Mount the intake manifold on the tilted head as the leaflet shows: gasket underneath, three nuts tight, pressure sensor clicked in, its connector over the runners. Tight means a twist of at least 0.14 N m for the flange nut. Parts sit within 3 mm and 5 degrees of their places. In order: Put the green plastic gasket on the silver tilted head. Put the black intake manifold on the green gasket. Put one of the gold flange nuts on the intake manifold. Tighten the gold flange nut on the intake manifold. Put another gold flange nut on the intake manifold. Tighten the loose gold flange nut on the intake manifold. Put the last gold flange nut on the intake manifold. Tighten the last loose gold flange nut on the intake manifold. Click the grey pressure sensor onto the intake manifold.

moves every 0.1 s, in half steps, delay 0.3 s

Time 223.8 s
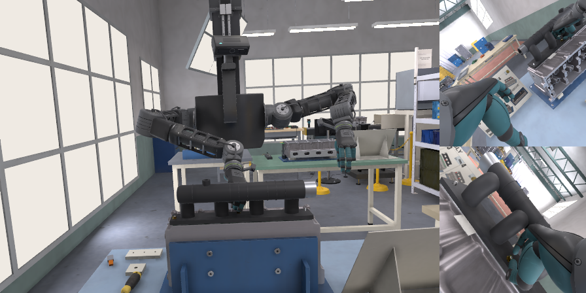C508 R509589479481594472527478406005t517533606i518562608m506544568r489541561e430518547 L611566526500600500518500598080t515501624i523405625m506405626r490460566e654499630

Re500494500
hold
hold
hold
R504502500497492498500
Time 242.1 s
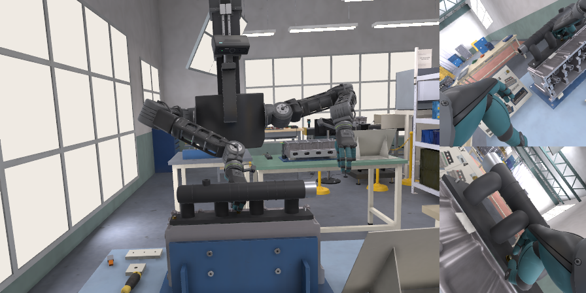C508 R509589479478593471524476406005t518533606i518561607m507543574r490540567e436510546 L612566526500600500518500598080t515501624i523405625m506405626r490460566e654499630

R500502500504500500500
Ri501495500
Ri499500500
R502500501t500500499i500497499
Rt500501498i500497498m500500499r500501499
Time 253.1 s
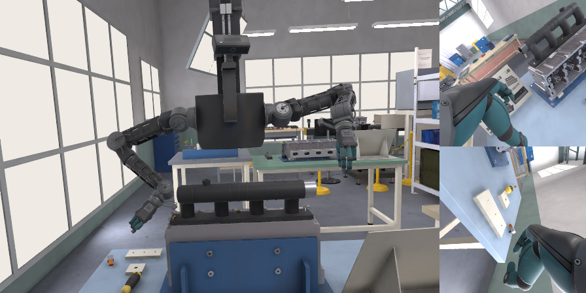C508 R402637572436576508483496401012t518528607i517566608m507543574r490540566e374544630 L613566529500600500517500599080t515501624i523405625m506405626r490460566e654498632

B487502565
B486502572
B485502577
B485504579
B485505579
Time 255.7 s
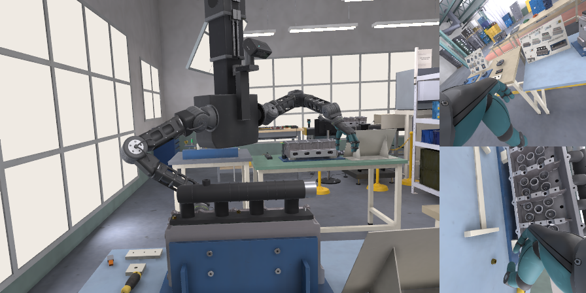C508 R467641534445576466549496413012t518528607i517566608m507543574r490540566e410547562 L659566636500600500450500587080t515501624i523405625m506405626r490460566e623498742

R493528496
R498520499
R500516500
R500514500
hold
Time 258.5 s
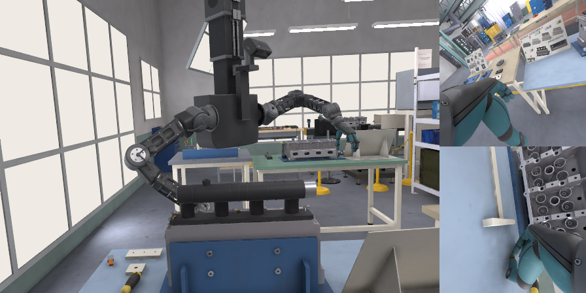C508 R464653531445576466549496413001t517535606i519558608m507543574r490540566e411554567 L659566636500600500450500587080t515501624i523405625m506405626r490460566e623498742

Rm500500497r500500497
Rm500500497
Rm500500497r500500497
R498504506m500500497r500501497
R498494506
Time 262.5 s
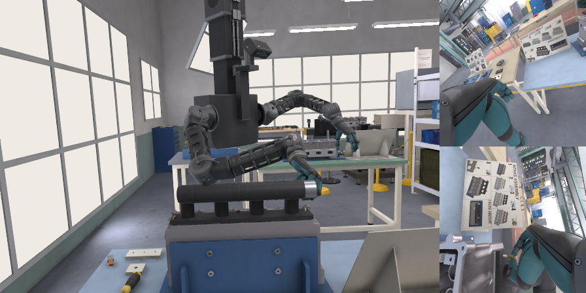C508 R562583482454576455566497425000t517535606i519556608m507545563r490543557e482567542 L659566636500600500450500587080t515501624i523405625m506405626r490460566e623498742

hold
hold
R501502498500486500500
R502506497500470500500
R499506494500462500500
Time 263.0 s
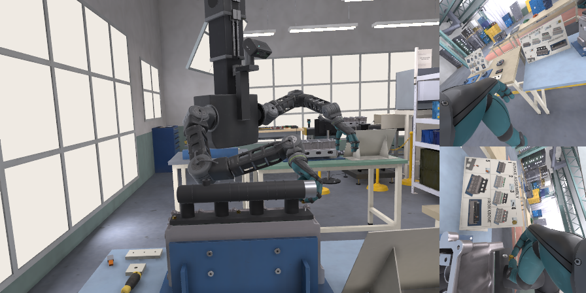C508 R561584480454576455567496426000t517535607i518556608m507544567r490542560e482567542 L659566636500600500450500587080t515501624i523405625m506405626r490460566e623498742

R500506496500460500500e446492492
R500504496500460500500
R500504496500464500500
R499504497501478498500
hold
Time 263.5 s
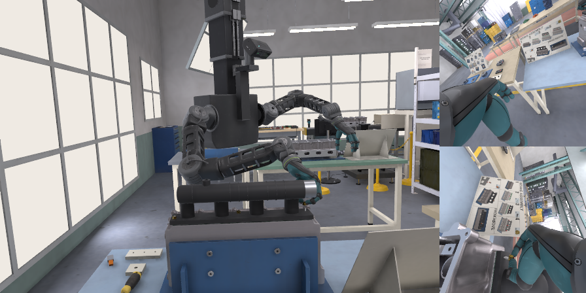C508 R562585479468576444585496447000t517535607i518556608m507544567r490542560e473566541 L659566636500600500450500587080t515501624i523405625m506405626r490460566e623498742

hold
hold
hold
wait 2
R500502496
R499504490
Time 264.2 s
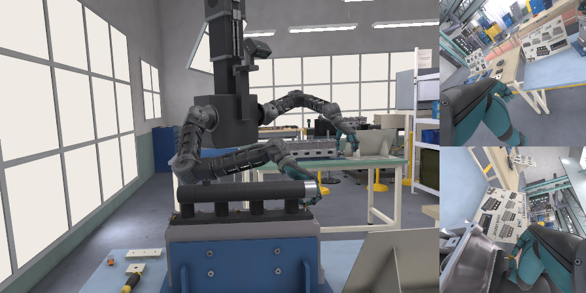C508 R562586478476577440591496459000t517535607i518556608m507544567r490542560e466565540 L659566636500600500450500587080t515501624i523405625m506405626r490460566e623498742

R499506490
R498506492
hold
hold
hold
hold
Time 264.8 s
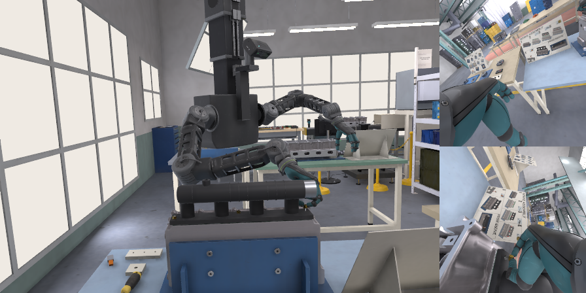C508 R562587476476577440591496459000t517535607i518556608m507544567r490542560e467565540 L659566636500600500450500587080t515501624i523405625m506405626r490460566e623498742

hold
R502502501497500508500
R503502499496500514500
R503502499497500512500
R502504501499500509500
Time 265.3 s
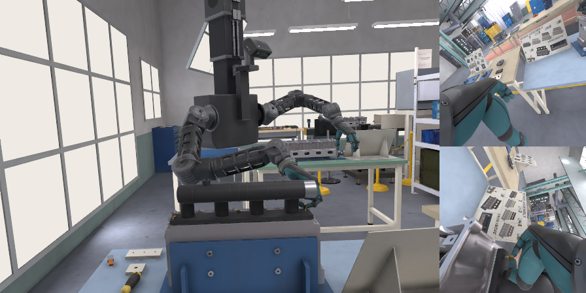C508 R562587476476576440591496459000t517535607i518556608m507544567r490542560e467565540 L659566636500600500450500587080t515501624i523405625m506405626r490460566e623498742

R499506502
R500508500
R500506500t501503498i501496497
Rt501504498m500500499r500500499
Rt501505498i501496497m500500498r500500498
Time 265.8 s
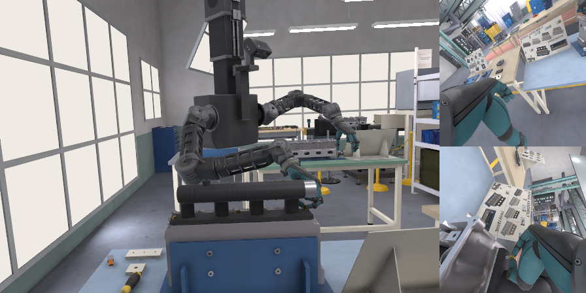C508 R562587476470573439591503459000t516535607i518556608m507544567r490542560e470564540 L659566636500600500450500587080t515501624i523405625m506405626r490460566e623498742

Ri501495497m500500497r500501498
Rt501506497r500501498
Rt501507497i501494497m500501498r500501498
hold
hold
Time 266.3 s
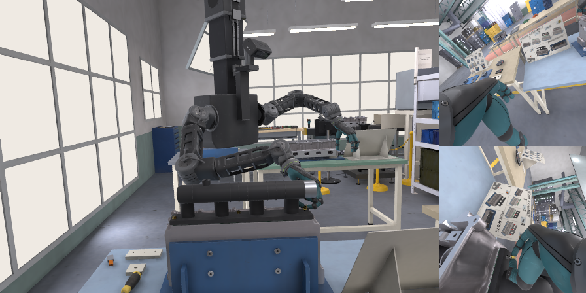C508 R562588476470573439591503459000t517535606i519556608m507544565r490542558e470564540 L659566636500600500450500587080t515501624i523405625m506405626r490460566e623498742

R501502503
hold
R500502504
hold
hold
R500500500t501504498i501496498
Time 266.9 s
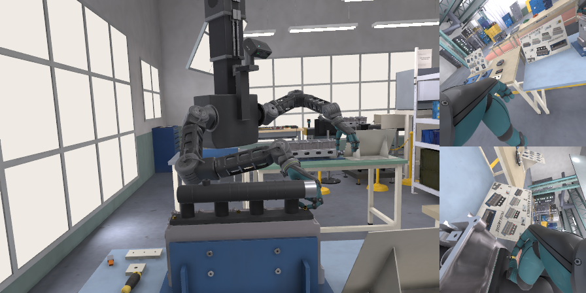C508 R562588476470573439591503459000t516535606i519556608m507545563r490543556e469565540 L659566636500600500450500587080t515501624i523405625m506405626r490460566e623498742

Rt501503498i501497498m500499501r500500501
Rm500499502r500499502
Rm500499503
Rr500499502
hold
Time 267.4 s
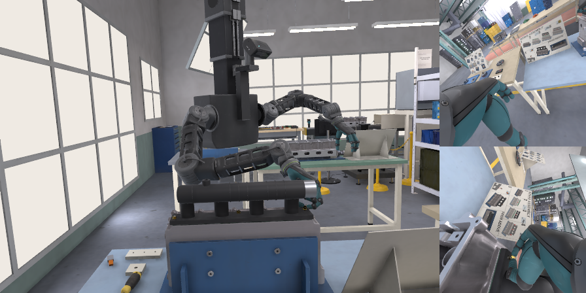C508 R562588477470573439591503459000t517535606i519556608m507545563r490543556e469565540 L659566636500600500450500587080t515501624i523405625m506405626r490460566e623498742

hold
hold
hold
R501502503
hold
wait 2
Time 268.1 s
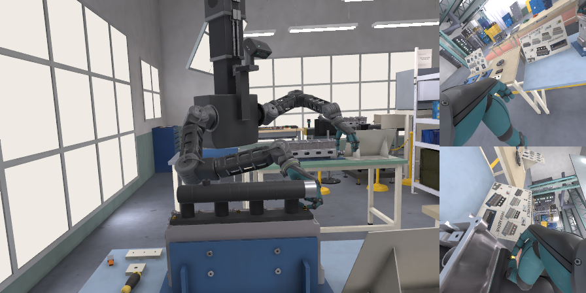C508 R562588477470573439591503459000t517535606i519556608m507544566r490542559e469565540 L659566636500600500450500587080t515501624i523405625m506405626r490460566e623498742

hold
Rt501504498
Rt501505498i500496498m500500499r500500499
Ri501495498m500501498r500501498
R500502500t501506497
Ri501495498m500501498r500501498
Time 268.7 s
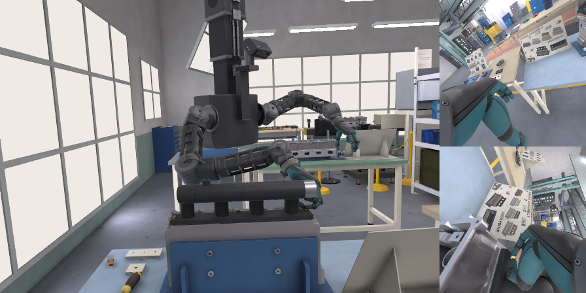C508 R562588477470573439591503459000t517535606i519556608m507544566r490542559e469565540 L659566636500600500450500587080t515501624i523405625m506405626r490460566e623498742

Ri500494497
R499504502t501507497
Ri501494497
R501504503
R500504504
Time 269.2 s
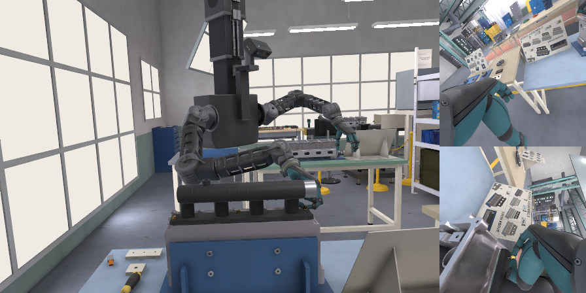C508 R562588477470573439591503459000t517535606i519556608m507545564r490543556e469565540 L659566636500600500450500587080t515501624i523405625m506405626r490460566e623498742

hold
hold
hold
hold
hold
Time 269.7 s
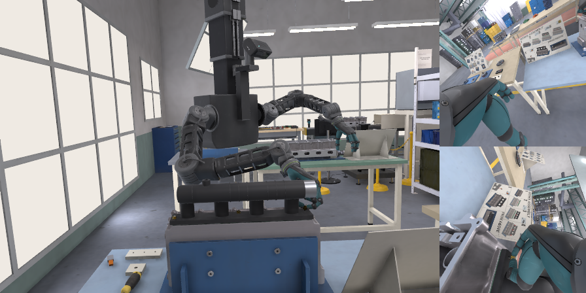C508 R562588477470573439591503459000t516536606i519556608m507545563r490543556e469565540 L659566636500600500450500587080t515501624i523405625m506405626r490460566e623498742

hold
R500502500t502505498i501495498
Rt500502499i500498499
Rt500499500i500501500
Rt500496501i500504500
Rt500495501i499505500
Rt500496500i499505500m500500501
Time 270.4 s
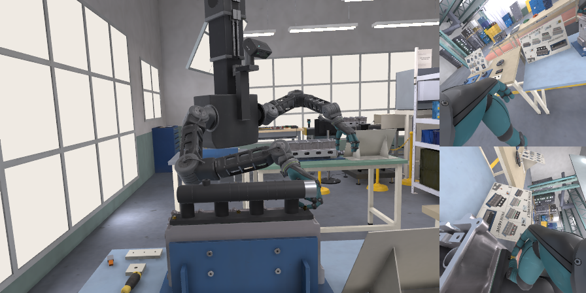C508 R563588477470573439591503459000t516535606i518556608m507545563r490543556e469565540 L659566636500600500450500587080t515501624i523405625m506405626r490460566e623498742

Rt500500499m500499505r500498504
Rt501501500m500500506r500497506
Rt501501500m499500506r500498508
Rm499499505
Rm500500502r500500504
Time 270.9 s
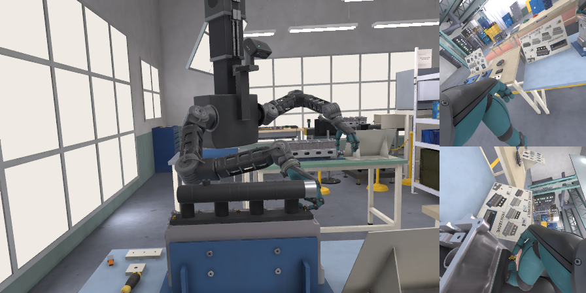C508 R563589477470573439591503459007t516531606i518562608m507545565r490542557e469565540 L659566636500600500450500587080t515501624i523405625m506405626r490460566e623498742

Rm500500502
Rm500500502
Rm500499503
Rm500500502
Rm500500501
R498500496503504495500
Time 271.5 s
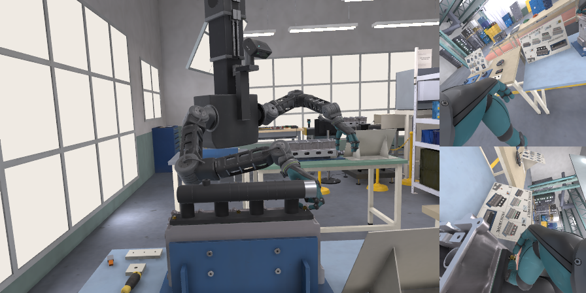C508 R562588477470573439591503459006t517532607i518562608m506544573r490540566e469565540 L659566636500600500450500587080t515501624i523405625m506405626r490460566e623498742

R497500493506508490500
R499500494505506492500
hold
hold
Rt501505500i501494500
hold
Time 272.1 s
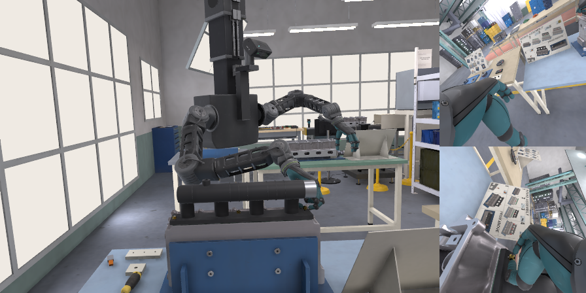C508 R562589477471576442590500455006t517532607i518562608m506544574r490540566e469565540 L659566636500600500450500587080t515501624i523405625m506405626r490460566e623498742

Rt500499500
Rt500498499i501494499
Rt500499499i500498499
Rt500504498i500497498m500500499r500500499
Rt500506498m500500497r500500497
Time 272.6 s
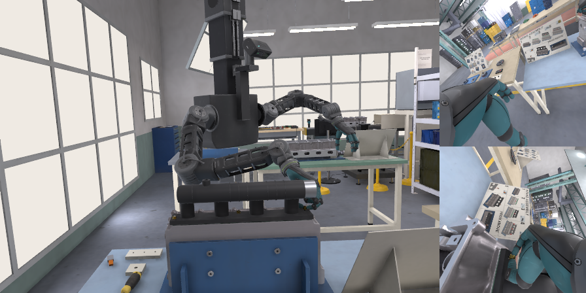C508 R562589477471576442590500456003t517533607i519557609m506544574r490540566e469565541 L659566636500600500450500587080t515501624i523405625m506405626r490460566e623498742

Rt500503499i500499499
R500500500t500503499i500498499m500500497r500500497
Rm500500497r500500497
Rm500500497
hold
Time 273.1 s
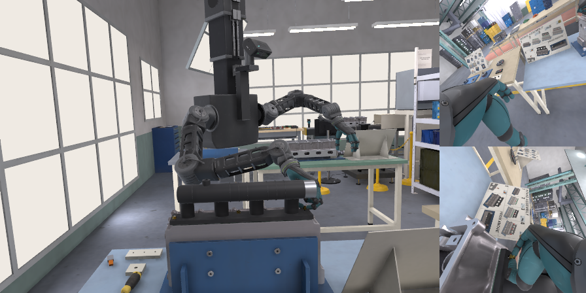C508 R562589477471576442590500455001t517534606i519556608m506544571r490540563e469565541 L659566636500600500450500587080t515501624i523405625m506405626r490460566e623498742

Ri501497499m500500498r500501499
R501500498501502498500
R501502498499516497500
R500502500499530497500
R500502500498536499500i500497498r500501499
R500504500497538498500t501503498i500496498m500500499
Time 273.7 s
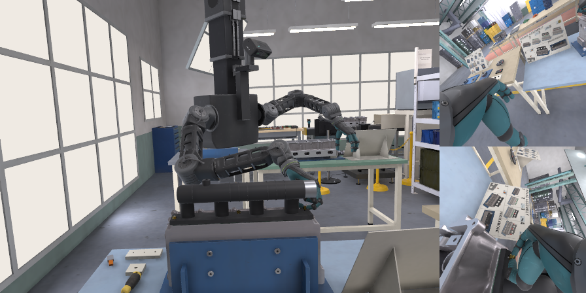C508 R562589477471577442589500455001t517534606i519556608m507544567r490541560e469565541 L659566636500600500450500587080t515501624i523405625m506405626r490460566e623498742

R500502500497540498500t501504498m500501498r500501498
R500502500497540498500t501505498i501495498m500500497r500501498
R500502500496538500500m500500497r500501498
R500502500494538501500t501506497m500501498r500501498
R500504500496540502500
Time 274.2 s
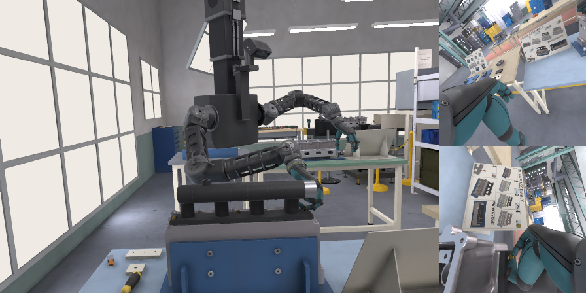C508 R562589477457577452571496430001t517534606i519556607m507544566r490542559e479567542 L659566636500600500450500587080t515501624i523405625m506405626r490460566e623498742

R500502500497536501500m500501499
R499502502497524501500
hold
hold
R500502500t502507496i501493496m500500501
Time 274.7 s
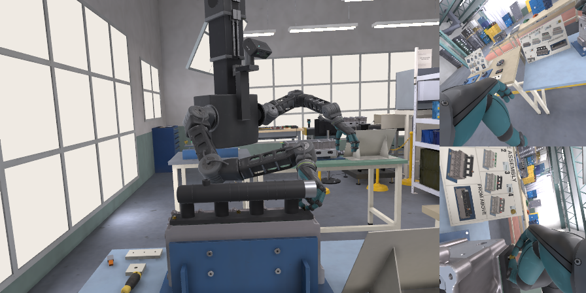C508 R561588477443575467544494410001t517534606i519555607m507545563r490543556e493566544 L659566636500600500450500587080t515501624i523405625m506405626r490460566e623498742

Rt501508496i501492496r500500501
Rt501503499i501497499r500500501
Rt500499500i500501500m500500499r500500499
Rt500496500i500504500m500500499r500500499
Rt500496501
hold
R500498500500496500500t500501500i499503500m500499504r500498504
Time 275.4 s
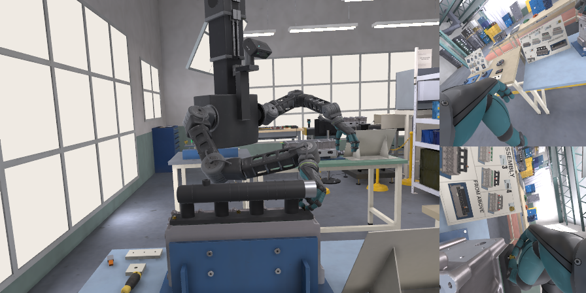C508 R561588477441575469540493409001t517534606i519556608m507545563r490543557e495566545 L659566636500600500450500587080t515501624i523405625m506405626r490460566e623498742

R498498499503482499500m500498507r500497506e470500491
R495498497504466500500m500499508r500498507
R490498494504458500500m500499507r500499506
R491500492506460499500
R497500486503474499500m500500502
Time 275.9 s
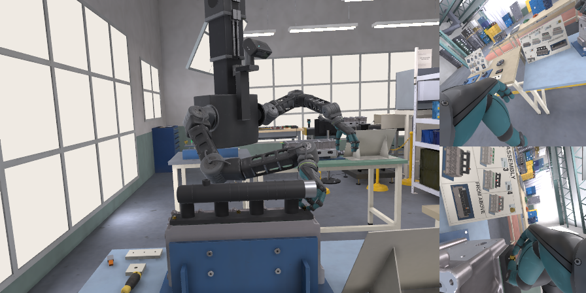C508 R561589477443575466545494411006t517532606i518561608m507544566r490541559e492566544 L659566636500600500450500587080t515501624i523405625m506405626r490460566e623498742

R505500484503490499500m500500502r500500501
R513498494r500500501
R517494506r500500502
R520496513
R524498518t502501499
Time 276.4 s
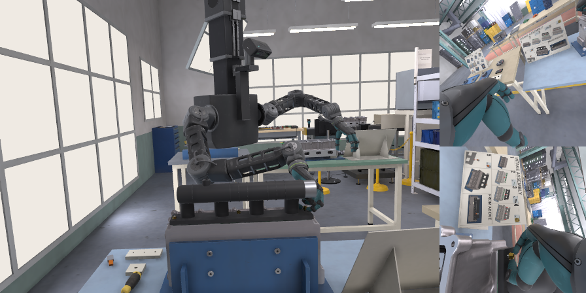C508 R560589475454576455567497426005t517532606i518562608m507543573r490540565e481567542 L659566636500600500450500587080t515501624i523405625m506405626r490460566e623498742

R510500525t503502498
R492500528t503503497r500500499
R479500510
R478500490t500501500
R477500480t499500501
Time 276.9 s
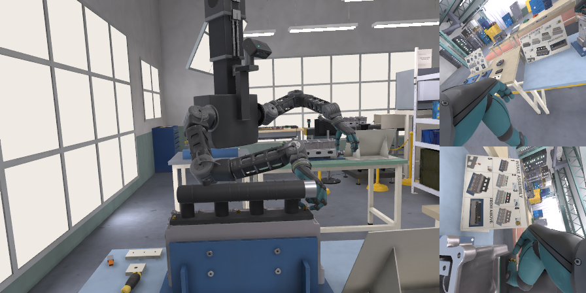C508 R564589478454577455567497426007t517531607i518562608m507543574r490540566e484567543 L659566636500600500450500587080t515501624i523405625m506405626r490460566e623498742

R471500475
R487502473
R513502475
R525498490r500500501
R521496504
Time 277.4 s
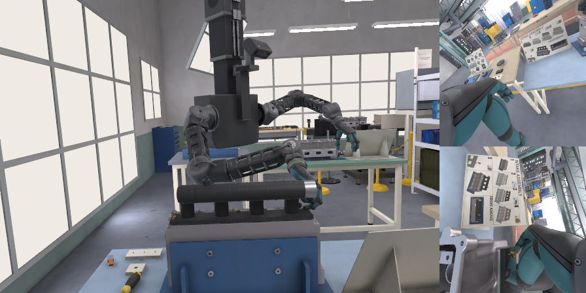C508 R559588477454577455567497426005t518533606i518563608m507543574r490540566e479568543 L659566636500600500450500587080t515501624i523405625m506405626r490460566e623498742

R520496513r500500501
R523498517
R510500525t502502498
R492502528t503503497e483504501
R479502510
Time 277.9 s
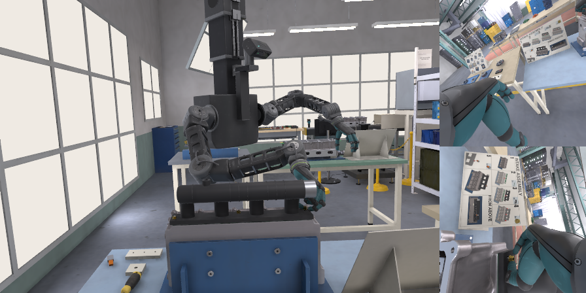C508 R562589476453576455566497425007t516530608i518562608m507543574r490540566e483567543 L659566636500600500450500587080t515501624i523405625m506405626r490460566e623498742

R478500490t500501500
R477500480t499500501
R473498476i500499501
R490500475
R515500476
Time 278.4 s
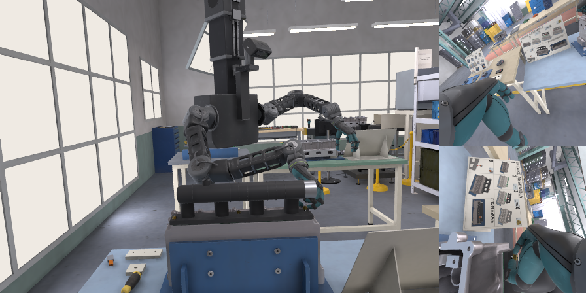C508 R562589480455577455567496426005t518533606i518562607m507543574r490540566e481568543 L659566636500600500450500587080t515501624i523405625m506405626r490460566e623498743

R525500490
R521496504
R520496513
R523498517
R510500525t502503498
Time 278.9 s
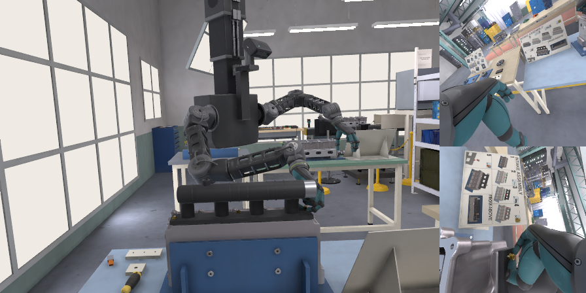C508 R561589475453576455567497425006t517531607i518562608m507543574r490540566e482567542 L659566636500600500450500587080t515501624i523405625m506405626r490460566e624498742

R492502528t503503497
R479500510
R478500490t501500500
R477500480t500499501
R470498476t499499501
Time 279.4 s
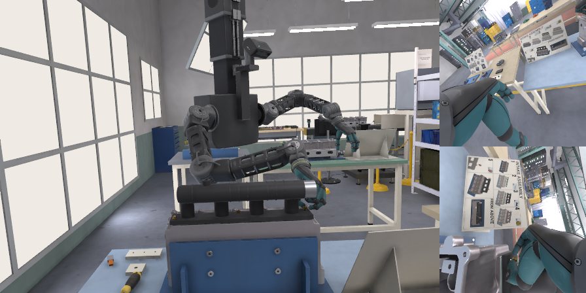C508 R563589480454577455567497426005t517532606i518562608m507543574r490540566e483568543 L659566636500600500450500587080t515501624i523405625m506405626r490460566e623498742

R482500479
R504500486
R509500489
hold
hold
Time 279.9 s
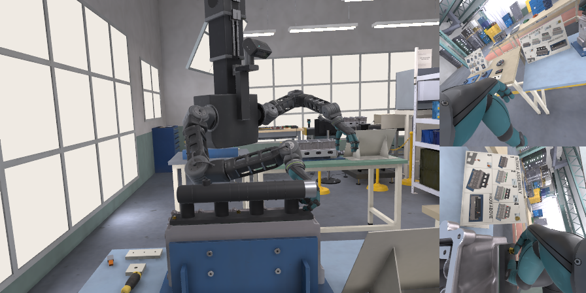C508 R558589477454576455567497426005t518532607i518562608m507543574r490540565e479568543 L659566636500600500450500587080t515501624i523405625m506405626r490460566e623498742

hold
hold
R505498492
R512498489r500501500
R517496496
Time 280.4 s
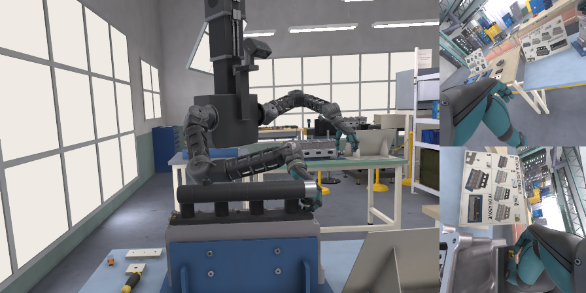C508 R559589475454576455567497426005t517532607i518562608m507543574r490540566e480567542 L659566636500600500450500587080t515501624i523405625m506405626r490460566e623498742

R517494506r500501501
R520496513
R524498518t501502499
R510500525
R492502528t502503498
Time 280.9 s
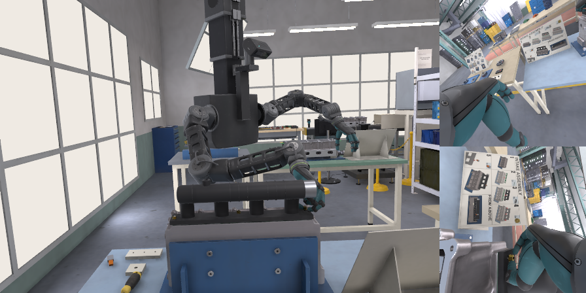C508 R561589475453576455567497425007t517531607i518562608m507543574r490541566e483567543 L659566636500600500450500587080t515501624i523405625m506405626r490460566e624498742

R479502510e476502497
R479502492r500499500
R475500479
R472500477t500499500
R491502477
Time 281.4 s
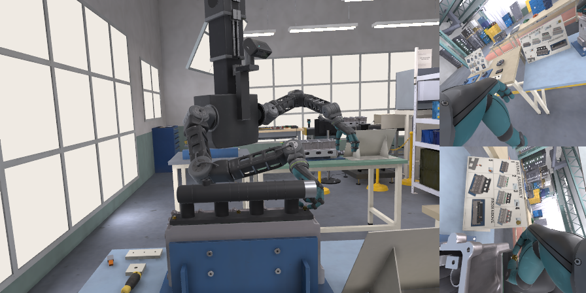C508 R562589480454577455567496426005t518533606i518563608m507543574r490541566e482568543 L659566636500600500450500587080t515501624i523405625m506405626r490460566e623498742

R517502477
R524498489
R520496506
R520496513t500501500r500501500
R524498518
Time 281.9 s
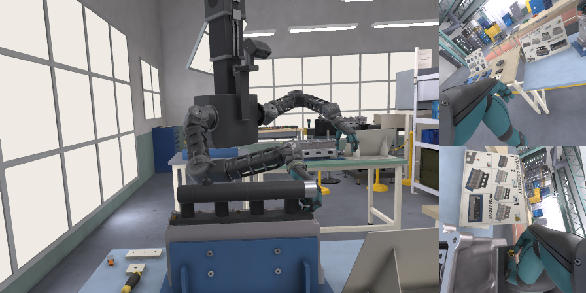C508 R560589475454577456567497425005t518532606i518562608m507543574r490540566e481567542 L659566636500600500450500587080t515501624i523405625m506405626r490460566e623498742

R510500525
R490502527t502503498
R479502510
R478500490
R475500479
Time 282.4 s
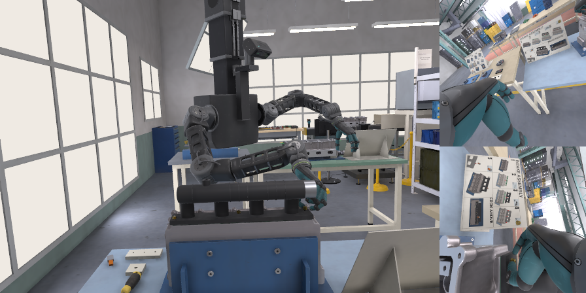C508 R564589478454577455567497426006t517531607i518562608m507543574r490540566e484567543 L659566636500600500450500587080t515501624i523405625m506405626r490460566e623498742

R470500476t500499500
R490500475
R517500477
R526498488
R521496504
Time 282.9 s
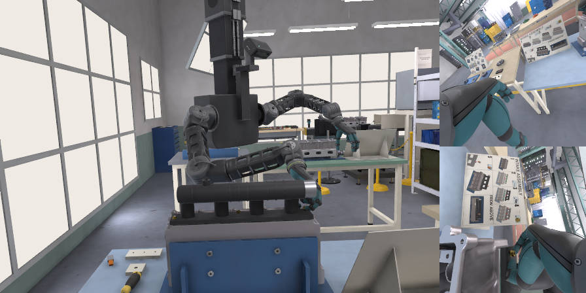C508 R558589477454577455567497425005t518533606i518562608m507543574r490540566e479568543 L659566636500600500450500587080t515501624i523405625m506405626r490460566e623498742

R520496513t500501500
R524498518
R510500525
R492502528t503503498e480506502
R479502510e476500497
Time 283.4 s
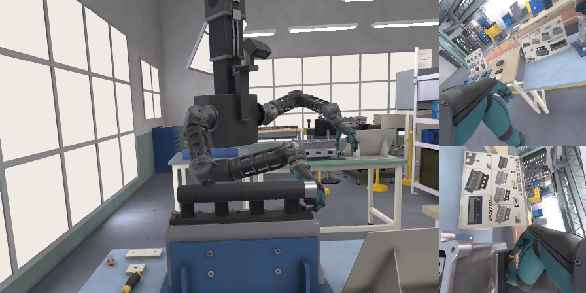C508 R562589476453576455566497425007t516530608i518562608m507543574r490541566e483567543 L659566636500600500450500587080t515501624i523405625m506405626r490460566e623498742

R478500490t501501500
R476500482
R472500477t499500500
R492502476
R515500476
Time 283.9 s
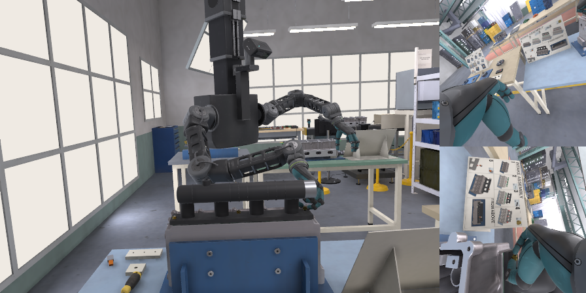C508 R562589480455577455567496426005t518533606i518562608m507543574r490541566e481568543 L659566636500600500450500587080t515501624i523405625m506405626r490460566e623498743

R525498490
R520496506
R520496513
R524498518
R510500525t502502498
